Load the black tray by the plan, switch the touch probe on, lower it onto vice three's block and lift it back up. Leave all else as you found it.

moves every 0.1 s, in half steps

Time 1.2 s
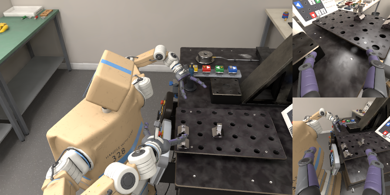C539 R505661410532536588593506464126t500426646i500574647e435649316 L553707528553548430419504442126t500575646i500426647e461689573

R496498499 L498496499t500499500i500501500
L496494499504502501500t500488500i500512500
L493488497507506505500i500512500
L489480496512512509500t500489500i500511500
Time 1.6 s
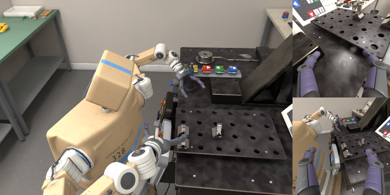C539 R505661410532537588593506464126t500426646i500574647e435649316 L553707528551550430417504444113t500565646i500435647e462687573

L485474494515516512500t500493500i500511500
L481468493519520516500t500494500i500511500
L480466492523522518500t500495500i500511500
L482466491522522515500t500494500i500511500
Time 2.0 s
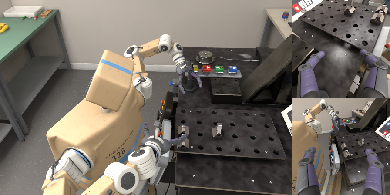C539 R505661410532537588593506464126t500426646i500574647e435649316 L549701527533566433410502457091t500556646i500449647e470674575

L484470492521520513500t500493500i500511500
L486476492515516510500t500492500i500504500e528434490
L490482494512512507500t500492500i500504500e516444487
L493488495507506505500t500492500i500503500e511462489
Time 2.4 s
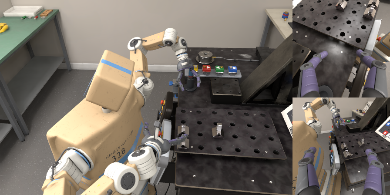C539 R505661410532537588593506464126t500426646i500574647e435649316 L546697526522574437406500466076t500548646i500456647e476660573

L496494499504502501500t500503500i500502500
Lt500497500i500513499
Li500501500
hold
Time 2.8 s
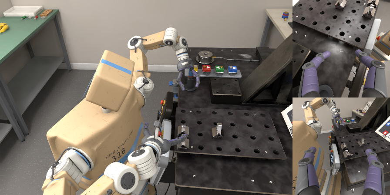C539 R505661410532537588593506464126t500426646i500574647e435649316 L546697526521576438406500467064t500544646i500463647e476658573

Lt500500499i500497500
L496496499t500498500i500498500
L494494498i500499500
L494494498t500498500
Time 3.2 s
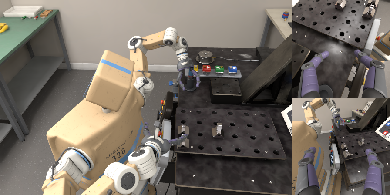C539 R505661410532537588593506464126t500426646i500574647e435649316 L546696525521576438406500467065t500542646i500460647e476658573

hold
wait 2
R497490501e507502498 L496490499e504496501
R496478500e510498496 L496476499e506486502
R496464499e512488496 L498462499e507472505
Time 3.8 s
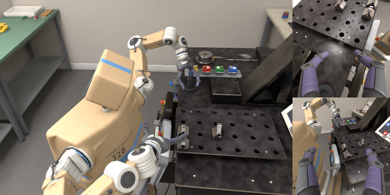C539 R505660411532537588593506464126t500426646i500574647e436649316 L546695525521576438406500467065t500541646i500460647e476657573

R496452499e512476498 L497452501e507460505
R496442500e513468501 L496442499e507452503
R496444500e510466502 L496444499e506454502
R498450499e508466501 L496450499e506456502
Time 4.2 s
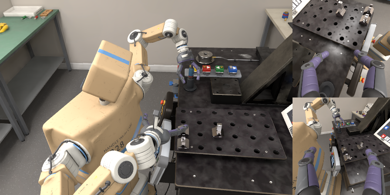C539 R505649411532537588593506464126t500426646i500574647e438643316 L546684525521576438406500467065t500541646i500460647e477648573

R498456499e506468500 L498454499e505460504
R498456499e506466500 L498454499e505460504
R496450499e506464500 L498452499e504456501
R496452499e506464500 L496452499e504458501
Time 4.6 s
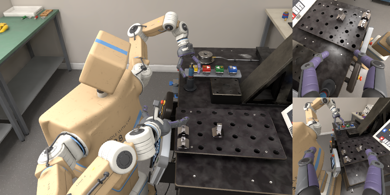C539 R505640411532537588593506464126t500426646i500574647e439636316 L546675526521576438406500467065t500541646i500460647e477639574

R496454499e506466500 L496454499e504458501
R498458499e506466500 L496456499e504460501
R498454499e506466500 L498454499e504458501
R496456499e506468500 L498454499e506460502
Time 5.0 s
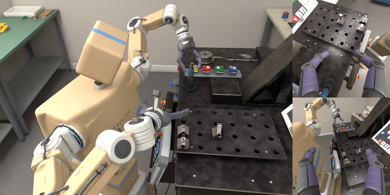C539 R505631411532536588593506464126t500426646i500574647e441629316 L546666525521576438406500467065t500541646i500460647e478631574

R496460499e508470501 L496460499e506464502
R496468499e507474498 L496466499e503468503
R496478499e509486499 L496478499e503476503
hold
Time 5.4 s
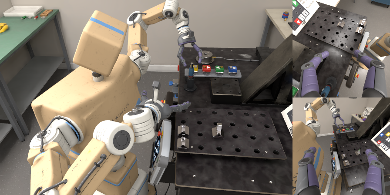C539 R505625411532537588593506464126t500426646i500574647e442624316 L546659525521576438406500467065t500541646i500460647e478624575

hold
hold
hold
hold
B499501499
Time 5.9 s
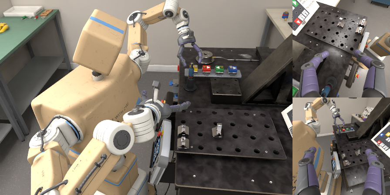C539 R505624410532537588593506464126t500426646i500574647e442624316 L546659525521576438406500467065t500541646i500460647e478624575

B495503497
B489507494
L495496502 B482511490
B477515487
